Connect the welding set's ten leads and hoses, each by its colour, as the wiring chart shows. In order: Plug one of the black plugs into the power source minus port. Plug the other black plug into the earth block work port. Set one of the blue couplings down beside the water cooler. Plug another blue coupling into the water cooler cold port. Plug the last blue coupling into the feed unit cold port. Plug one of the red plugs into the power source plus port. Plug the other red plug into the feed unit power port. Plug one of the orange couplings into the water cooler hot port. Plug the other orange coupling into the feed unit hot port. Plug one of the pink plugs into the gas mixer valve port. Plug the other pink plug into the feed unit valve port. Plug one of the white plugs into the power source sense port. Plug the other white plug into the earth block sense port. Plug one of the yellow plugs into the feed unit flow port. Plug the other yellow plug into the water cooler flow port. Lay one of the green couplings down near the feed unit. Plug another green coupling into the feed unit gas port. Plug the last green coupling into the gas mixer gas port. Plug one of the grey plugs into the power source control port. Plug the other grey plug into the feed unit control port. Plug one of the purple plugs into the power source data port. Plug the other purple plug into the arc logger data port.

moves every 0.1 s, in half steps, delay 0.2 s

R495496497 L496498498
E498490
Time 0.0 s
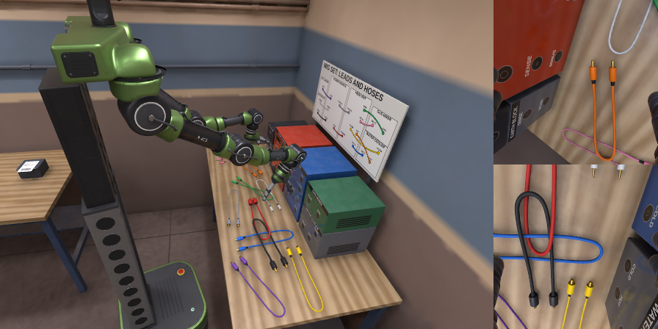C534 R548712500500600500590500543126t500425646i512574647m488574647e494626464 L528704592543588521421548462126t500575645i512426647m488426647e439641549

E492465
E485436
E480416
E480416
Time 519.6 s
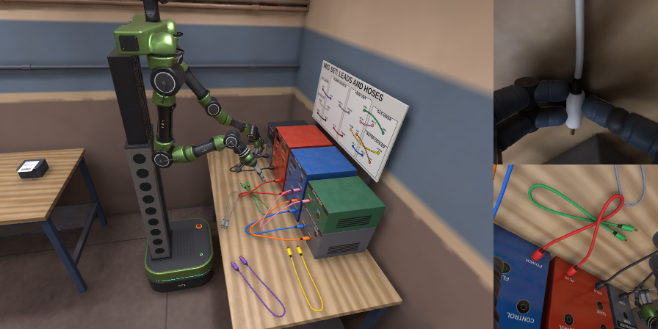C534 R514698523517595526416500555126t500425646i512574647m488574647e407671520 L536764670509599493560500580010t500513628i512487630m488487629e453656642

L472470493496502494500
L461452486494504490500
L455438470489508486500
L456428454487510483500
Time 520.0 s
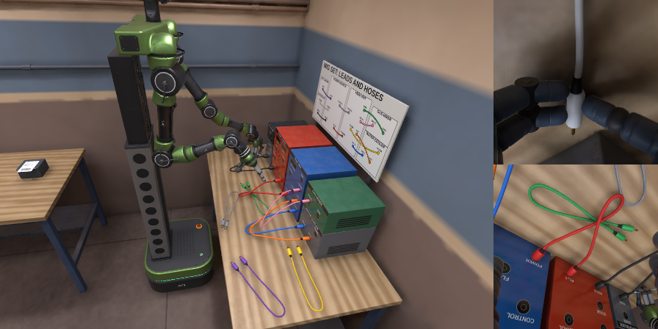C534 R514698523517595526416500555126t500425646i512574647m488574647e407671520 L533760669512599491560500580010t500513628i512487630m488487630e442663640

L463426440485514483500
L469426429483514483500t500497499i500502499
L474428423483516483500
L476430421483516483500
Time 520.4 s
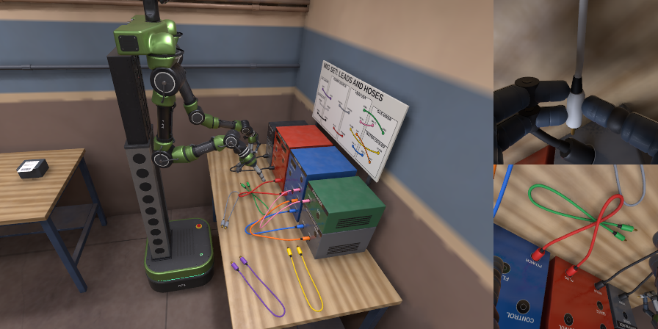C534 R514698523517595526416500555126t500425646i512574647m488574647e407671520 L527749661520596483565500576009t500513628i512487630m488487630e425670635

L480430419483516483500m500502499
L480432417483514485500i500503499
L484436415485514487500
L486440413487514489500
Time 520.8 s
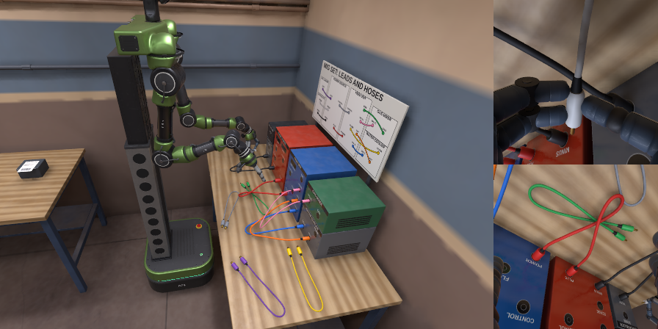C534 R514698523517595526416500555126t500425646i512574647m488574647e407671520 L524738648527592473571500570009t500513628i512487630m488487630e413672631

L488444412487512489500t500498499i500502499
L490444410488512491500i500501500
L490446408488512491500
L490444408488512491500
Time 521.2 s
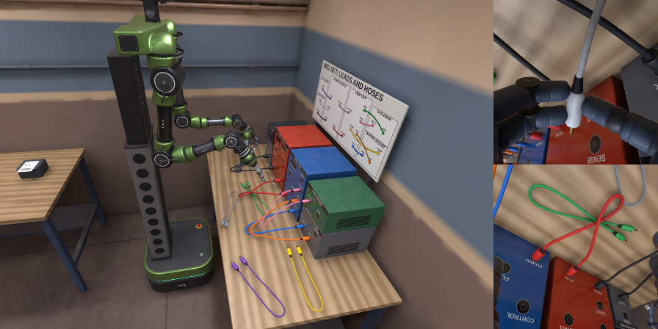C534 R514698523517595526416500555126t500425646i512574647m488574647e407671520 L522729634531589465576500565009t500513629i512487630m488487630e406673629

L490446410490512492500
L490446410490512492500
L492446410490510492500
L494448408490510492500
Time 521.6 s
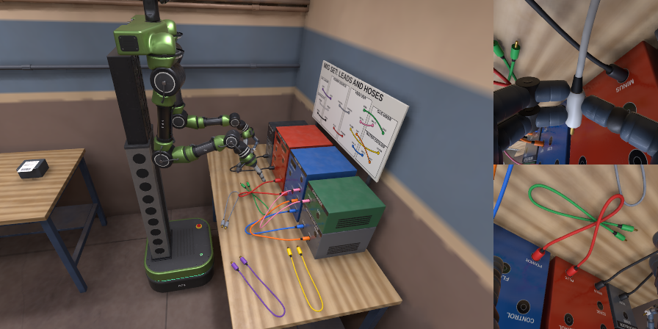C534 R514698523517595526416500555126t500425646i512574647m488574647e407671520 L521720619532585458580500560009t500513629i512487630m488487630e403673628

L496450406490510494500
L497452404492508496500
L501454404492508496500
L501456404
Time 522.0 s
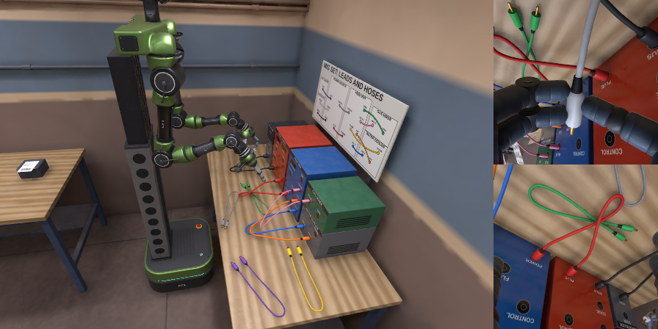C534 R514698523517595526416500555126t500425646i512574647m488574647e407671520 L520712604533582452583500556009t500513629i512487630m488487630e402673628

L503458402496506496500
L503460400496504498500
L503462400496504498500
L503462400496504498500
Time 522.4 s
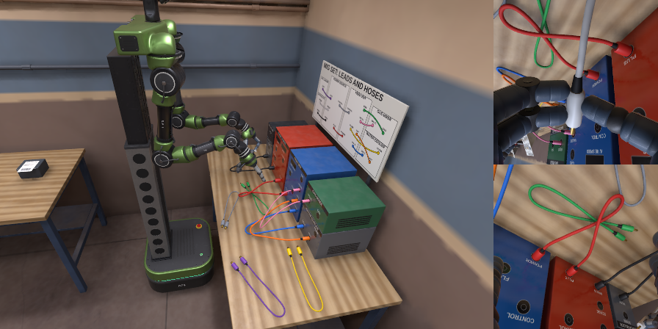C534 R514698523517595526416500555126t500425646i512574647m488574647e407671520 L521705588532580449585500553009t500513629i512487630m488487630e405673627

L503462400496504498500
L503462402i500502499m500501500
L504464410500498500500t500499500m500501500
L504470424502492502500t500499500m500501500
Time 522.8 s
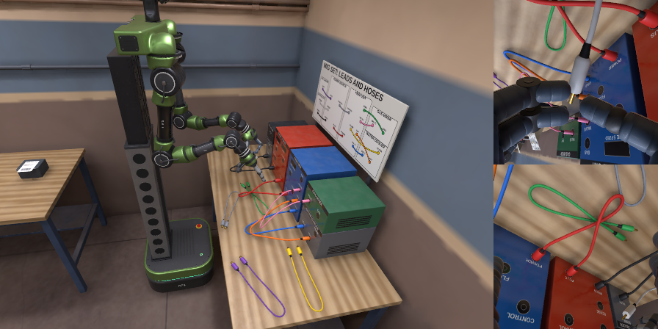C534 R514698523517595526416500555126t500425646i512574647m488574647e407671520 L522699572532579447585500552006t500511628i512488630m488488629e411672624

L497504518500500500500t500497502i500504501m500504501
L494514542
Lt500497502i500504501m500504501
L495502518498502498500t500496500i500505500m500505500
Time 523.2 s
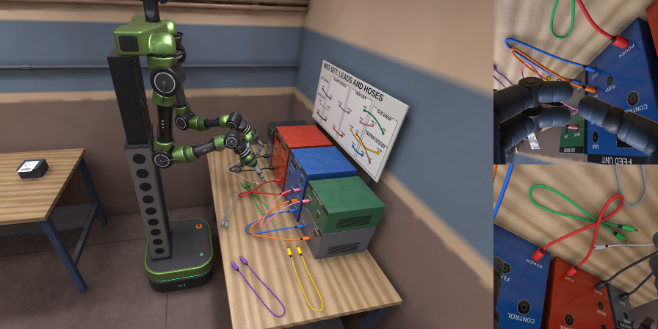C534 R514698523517595526416500555126t500425646i512574647m488574647e407671520 L523698568532579448585500553001t500509629i512491630m488491630e413672623

Lt500499499i500501499m500501499
L500502500t500497498i500503499m500502499
L500508500502500502500t500496498i500503499m500502499
L502518502506498504500i500502499
